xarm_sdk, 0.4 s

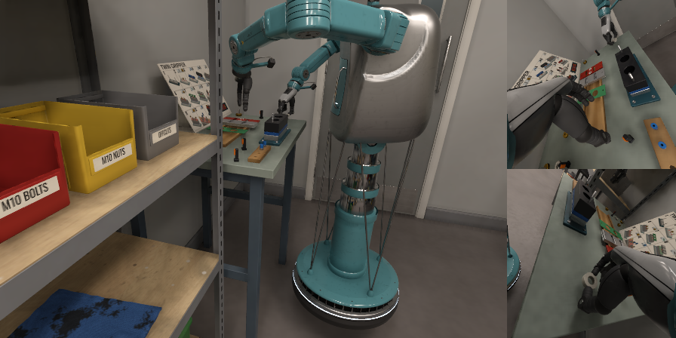R 328 -297 873, 0 0 -100, 65 76 0, 15, tips 17 25 106, 18 66 108, 6 44 65. L 461 137 1004, 0 0 -100, -27 96 0, 70, tips 15 -4 124, 21 -89 125, 4 -89 125. Base. Camera 286 1223 1210, 11 -92 -37, -99 -13 3
right.set_servo_cartesian([327.9, -297.3, 873.3, 179.8, -0.2, 139.2])
right.set_gripper_position(131)
right.move_thumb(16.8, 25.2, 106.2)
right.move_index(17.9, 66.0, 107.6)
right.move_middle(6.0, 44.1, 64.5)
left.set_servo_cartesian([461.4, 136.7, 1004.1, 179.9, -0.1, -164.5])
left.set_gripper_position(619)
left.move_thumb(15.0, -3.9, 124.5)
left.move_index(21.3, -88.7, 125.3)
left.move_middle(4.4, -89.0, 125.2)
base.move(0.0, 0.0, 0.0)

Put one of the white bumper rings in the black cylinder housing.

right.set_servo_cartesian([348.5, -296.8, 895.4, 179.8, -0.2, 139.2])
right.set_gripper_position(96)
right.move_thumb(16.6, 26.0, 105.3)
right.move_index(18.0, 62.2, 106.2)
right.move_middle(6.0, 44.3, 64.1)
left.set_servo_cartesian([461.6, 136.8, 1004.3, 179.9, -0.1, -164.5])
left.set_gripper_position(623)
left.move_thumb(15.1, -4.6, 124.4)
left.move_index(21.3, -89.3, 125.3)
left.move_middle(4.5, -89.5, 125.2)
base.move(0.0, -0.1, 0.0)
